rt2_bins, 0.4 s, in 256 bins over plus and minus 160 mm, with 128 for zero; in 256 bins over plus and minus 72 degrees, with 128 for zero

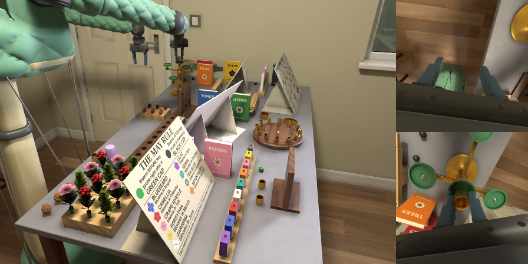R 939 145 238, 0 1 -100, -90 44 0, 26. L 743 303 214, 0 -1 -100, 40 -92 1, 69. Base. Camera -333 -1381 750, 61 64 -47, 73 -69 0

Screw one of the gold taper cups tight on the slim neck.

0 128 127 128 128 128 43 215 128 128 128 128 128 128 95 128 128 128
